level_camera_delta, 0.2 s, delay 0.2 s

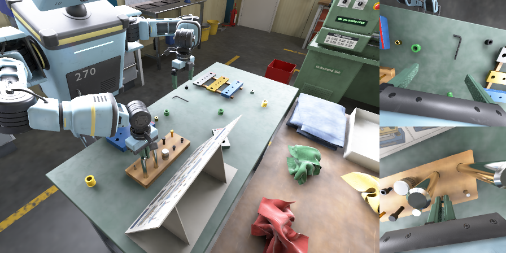R -146 617 505, 1 100 0, -62 0 -78, 7. L -12 508 901, 0 100 0, 62 0 78, 110. Base. Camera 660, 3 67 74, 100 -4 0

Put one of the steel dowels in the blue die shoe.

R500486501500500500493 L500500500 B500500500
